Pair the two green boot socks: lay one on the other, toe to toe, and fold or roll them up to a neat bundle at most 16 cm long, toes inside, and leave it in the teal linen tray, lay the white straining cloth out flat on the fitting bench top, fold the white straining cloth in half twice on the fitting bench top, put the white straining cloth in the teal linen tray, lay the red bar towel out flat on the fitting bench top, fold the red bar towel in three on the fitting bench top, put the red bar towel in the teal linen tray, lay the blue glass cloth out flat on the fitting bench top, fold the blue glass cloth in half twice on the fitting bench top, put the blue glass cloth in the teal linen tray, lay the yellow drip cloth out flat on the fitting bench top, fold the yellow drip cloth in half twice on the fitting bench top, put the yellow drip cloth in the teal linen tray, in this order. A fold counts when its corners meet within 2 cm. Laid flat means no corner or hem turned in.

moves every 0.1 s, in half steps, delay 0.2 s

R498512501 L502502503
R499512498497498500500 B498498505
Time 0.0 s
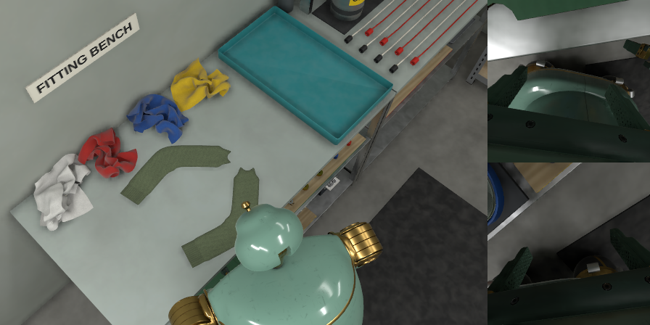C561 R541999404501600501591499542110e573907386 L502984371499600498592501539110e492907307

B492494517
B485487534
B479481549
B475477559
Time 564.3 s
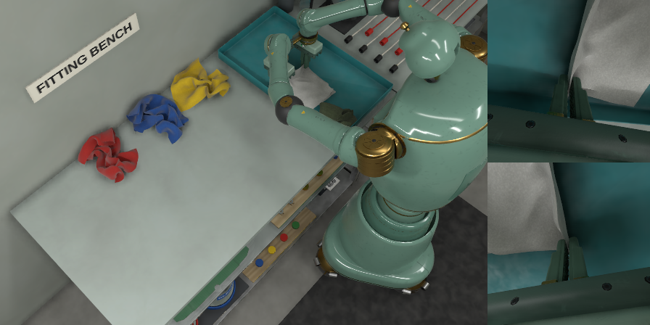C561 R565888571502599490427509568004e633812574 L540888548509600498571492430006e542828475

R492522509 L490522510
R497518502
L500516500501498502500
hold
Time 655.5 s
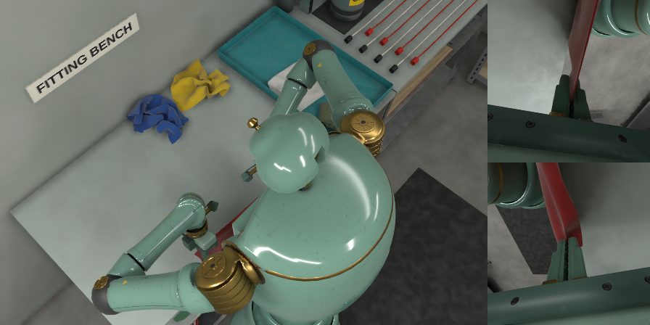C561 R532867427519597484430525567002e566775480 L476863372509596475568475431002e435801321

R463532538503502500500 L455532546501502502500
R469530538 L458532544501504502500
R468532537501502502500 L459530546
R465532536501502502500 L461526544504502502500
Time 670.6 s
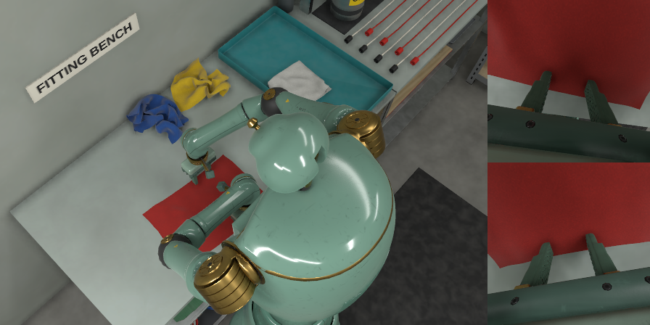C561 R471893452502600497428500430047e537797457 L506893414498600499573502568048e468821354

R507490432
R505490434 L502506496
R507490432
hold
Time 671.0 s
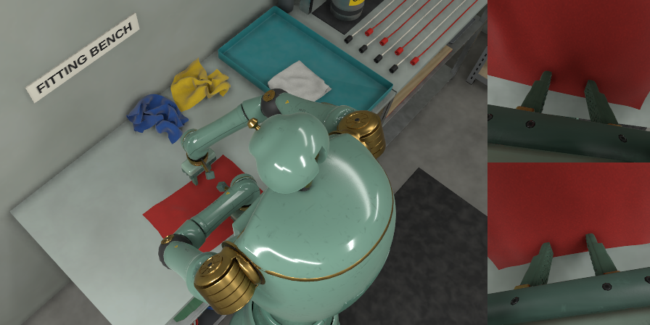C561 R471893452502600498428500430047e537798456 L506893414498600500573502568048e468821354

hold
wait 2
R509490428490486503497 L502506496498500501497
hold
R506490428491486502497 L502506496498500501497
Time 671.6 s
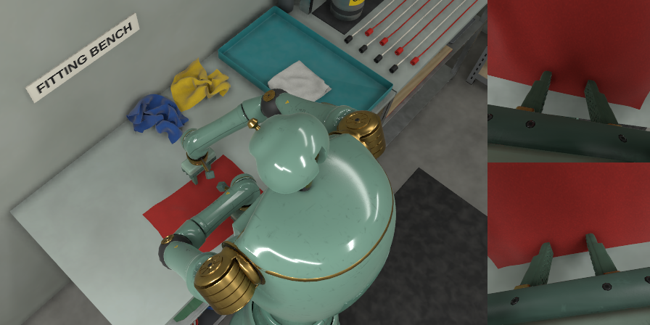C561 R471893453502600498428500430047e537798456 L506893414498600500573502568048e468821354

hold
hold
hold
hold
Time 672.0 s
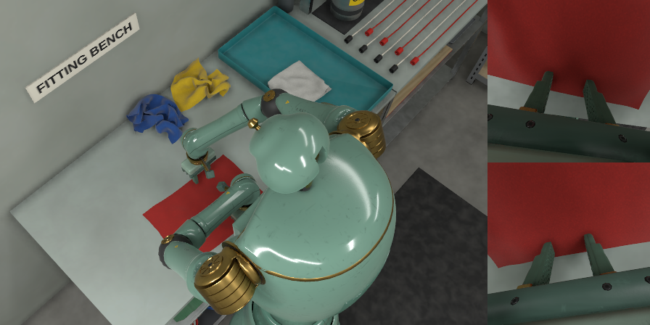C561 R471893453502600498429500430043e536798456 L506893414498600499573502568044e468821354

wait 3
R507488427
hold
R506490425
hold
hold
L502506496
hold
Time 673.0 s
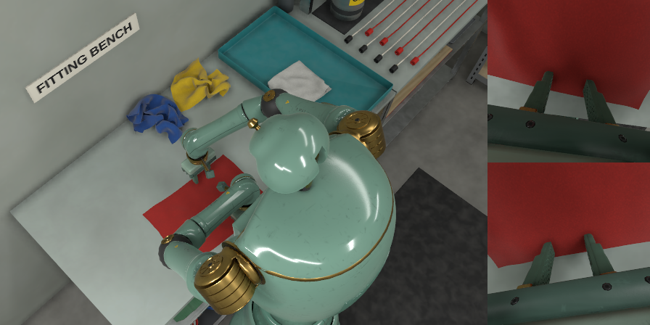C561 R471893453502600498429500430043e537798456 L506893414498600499573502568044e468821354

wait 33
R507488427490486503497 L502508496500502503497
hold
R506490425491488502497 L502506496498500501497
hold
R506490425491486502497 L501506494498500501497
hold
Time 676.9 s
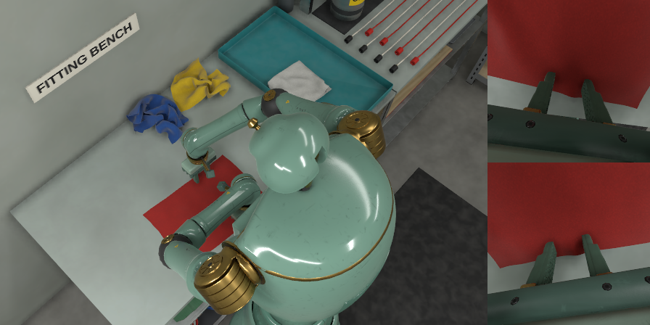C561 R471893453502600498428500430037e537798456 L506893415498600500574502568038e468821355

L502506496500500503497
hold
R506490425491486504497 L504506495498500501497
hold
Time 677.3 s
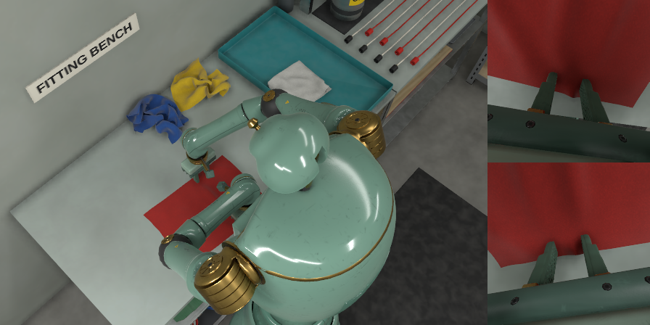C561 R471893453502600498428500430035e536798456 L506893414498600500573502568033e468821354

R506488425491486502497
hold
R506490425490488503497 L501506494498500501497
hold
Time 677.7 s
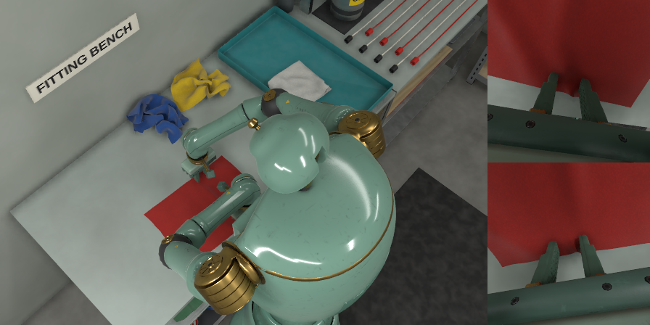C561 R471893453501600498429500430029e537798456 L506893414498600500573502568030e468821354

L502506496498502501497
hold
R508490424491486502497 L502508496498500501497
hold
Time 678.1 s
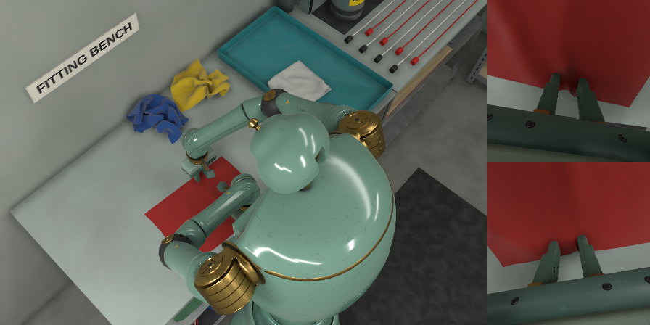C561 R471893453501600498428499430026e537798456 L506893414498600500574502568025e468821354

R506488425490488503497 L502506493
R506490425
hold
R506490425491486502500
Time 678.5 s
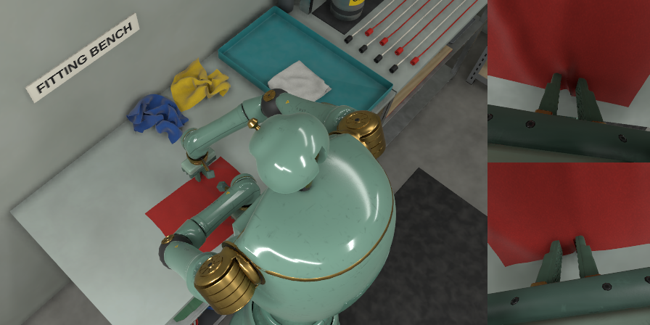C561 R471893453501600498429499430021e537798456 L506893414498600499573502568022e468821354

hold
hold
R506488425490486503504
hold
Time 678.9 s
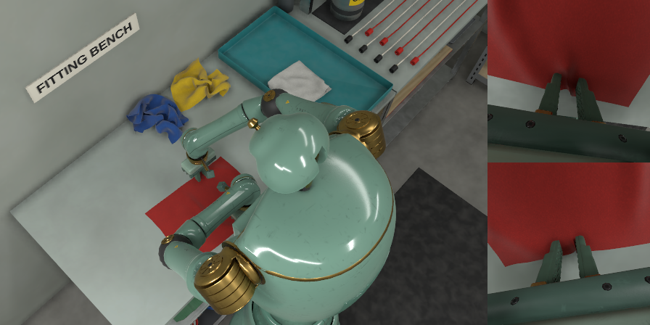C561 R471893453502600498429500430021e537798456 L506893414498600500573502568022e468821354

R506490425491488502497
hold
hold
L502508496
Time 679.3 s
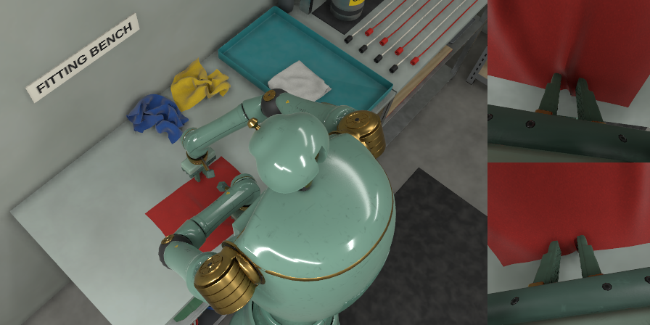C561 R471893453502600498428500430023e537798456 L506893414498600500573502568022e468821354

hold
R506488425 L502506496
hold
R506490425
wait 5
R506488425
hold
R506490425
hold
hold
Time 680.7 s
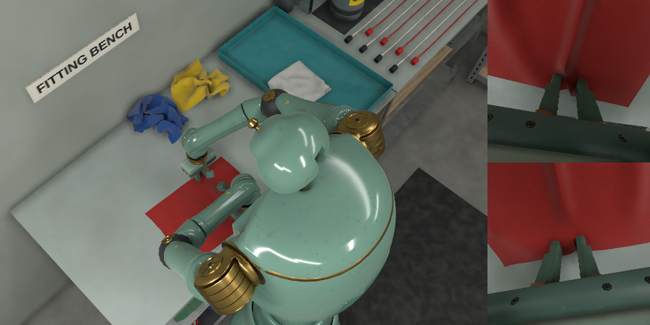C561 R471893453502600498428500431022e537798456 L506893414498600499573502568022e468821354

hold
hold
R506488425
hold
R506490425
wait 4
R506488425
hold
R506490425
hold
hold
hold
R506488425
hold
R506490425
hold
hold
hold
R506488425
R506488425491486504497 L502506496500500503497
hold
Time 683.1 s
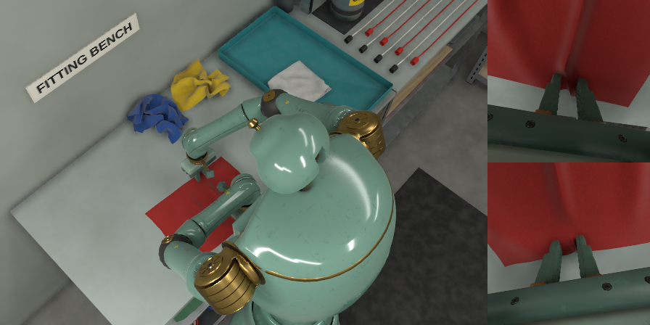C561 R471893453502600498428500431022e537798456 L506893414498600499573502568022e468821354

R506490425491486502497 L504506495498500501497
hold
hold
hold
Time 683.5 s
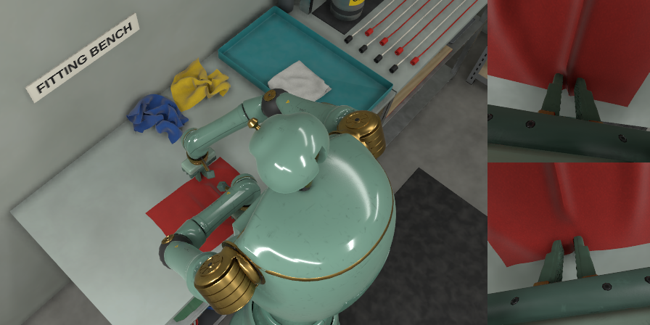C561 R471894453501600498428500430016e537798456 L506893414498600500573502568018e468821354

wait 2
R507488427490486503504
hold
R505490426491486502497
hold
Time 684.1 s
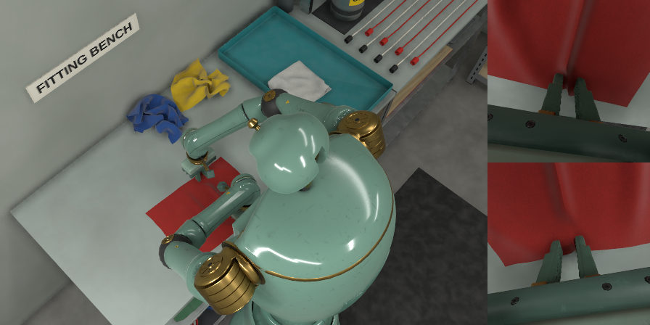C561 R471893453502600497428499430020e537798456 L506893414498600500573502568018e468821354

hold
R506488425491486504500
L501508494
hold
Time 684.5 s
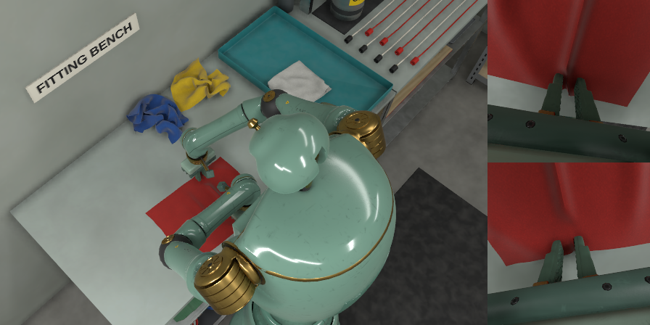C561 R471893453502600498428500430017e536798456 L506893414498600500573502568018e468821354

R506490425 L501506494
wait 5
R506488425
hold
hold
R505490426
hold
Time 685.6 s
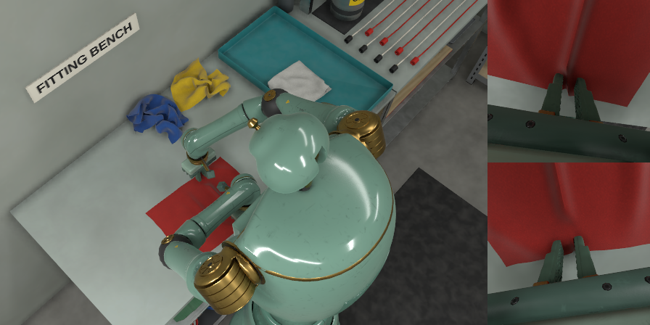C561 R471893453501600498429500430017e537798457 L506893414498600500573502568018e468821354

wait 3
R506488425 L502508496
hold
hold
R506490428 L504506495
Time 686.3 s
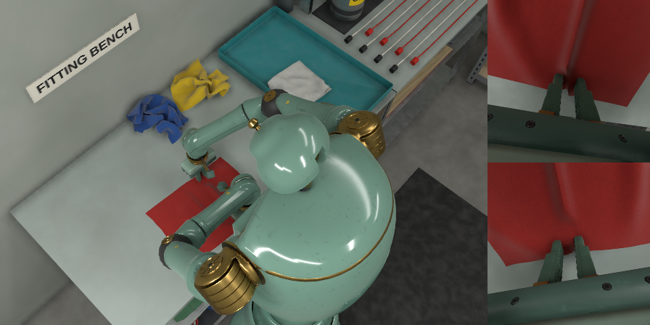C561 R471893453501600498429500430017e537798456 L506893414498600500573502568018e468821354

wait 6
R507488427
hold
hold
R506490428
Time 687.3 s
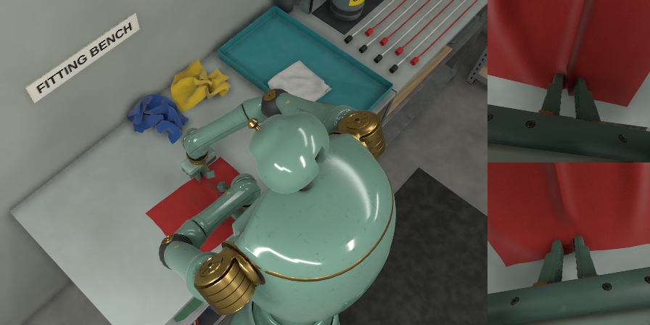C561 R471893453501600498429499430017e537798456 L506893414498600500573502568018e468821354

hold
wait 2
R506488425
hold
hold
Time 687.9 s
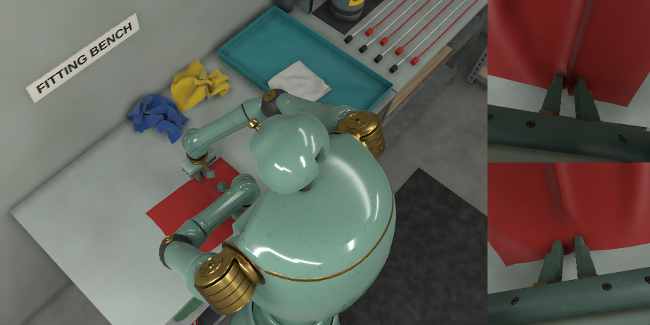C561 R471893453501600498429500430017e537798456 L506893414498600500573502568018e468821354

R506490428491488502497 L502506496498500501497
hold
R506490425490486503497 L504506495498500501497
R506488425
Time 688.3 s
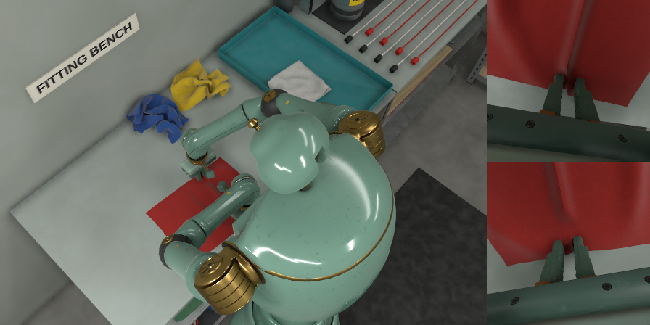C561 R471893453502600498428500430015e537798456 L506893414498600499573502568015e468821354

L501506494498502501497
R506490425
R505490426491488502497 L502506493498500501497
hold
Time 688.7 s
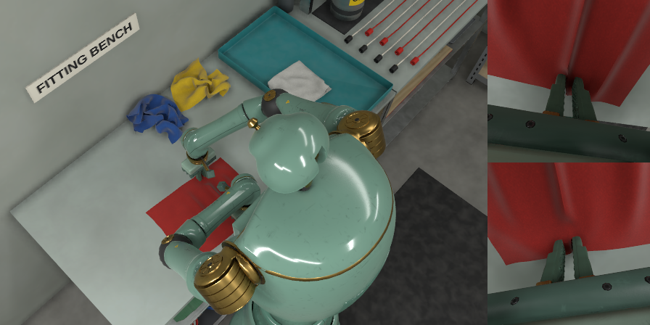C561 R471893453501600498429499430012e537798456 L506893414498600499574502568011e468821354

R506488425491486502497
L504508495
R506490425491486504500 L504508495498500501497
L504506495
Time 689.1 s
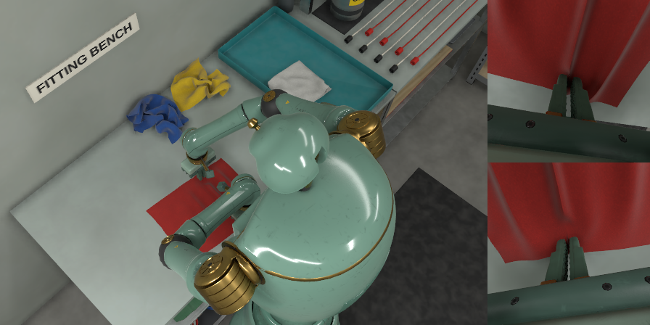C561 R471893453502600498428500430005e537798456 L506893414498600500573502568008e468821354

R506488425491486502497
hold
hold
R506490425
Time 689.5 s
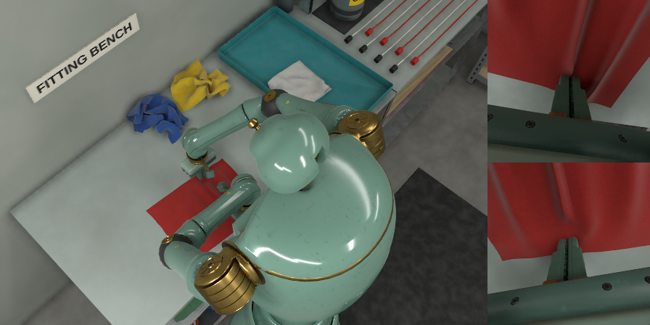C561 R471893453502600498429500430002e537798456 L506893414498600499573502568003e468821354

hold
R506488425490486503507
hold
hold
hold
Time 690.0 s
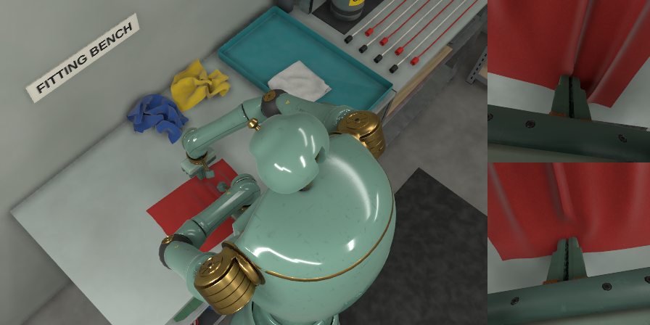C561 R471893453502600498429499430002e537798456 L506893414498600500573502568003e468821354

hold
R500478427 L499494496
R495464426492488503500 L496482498500502500500
R487448427 L488464501
R485436431 L484452502
R485428434 L482442503500504503500
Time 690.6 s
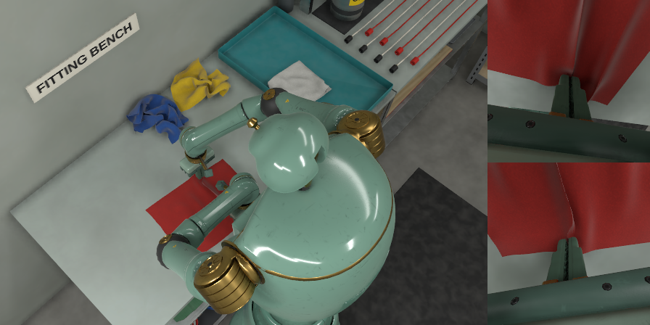C561 R469891453501600498428499431002e536797457 L505891415498600500574501568003e467820354

R485426434493486500500 L482438503
R490424437493488500500 L481436502500506500500
R497422440494490502500 L479440496500510500500
R501418444494496502500 L477438490498514501500
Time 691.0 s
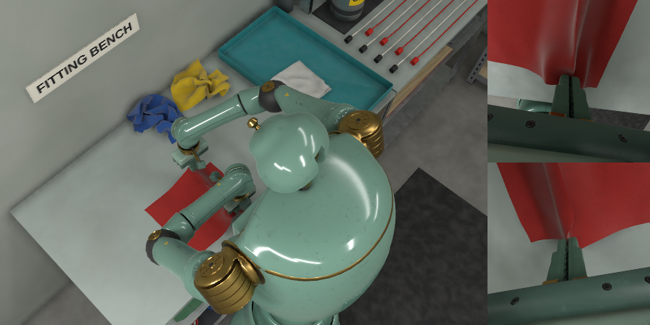C561 R465878454502600498427500432002e535791459 L500878416498600501575501566003e461815355

R503418445494500502500e467474480 L475434486498518501500
R509422446496502501500 L474432482498520501500
R513426445496502501500 L474434482498520501500
R515432446496502501500 L472438483498520501500
